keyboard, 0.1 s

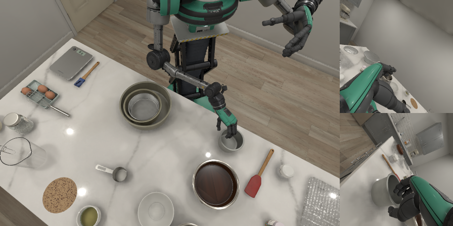R 283 856 314, -7 89 -44, 80 -21 -57, 37, tips 16 21 124, 21 73 125, 4 72 125, -12 73 122, -27 73 109. L 338 411 466, -92 22 -33, -33 5 94, 96, tips 15 12 123, 21 -106 124, 4 -106 125, -13 -107 122, -28 -104 102. Camera 940, 2 90 43, 100 -2 0

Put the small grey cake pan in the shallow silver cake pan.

R> f7 s1 x7 thumb -1 2 0 middle 0 -2 0 ring 0 -2 0 little 0 -3 0
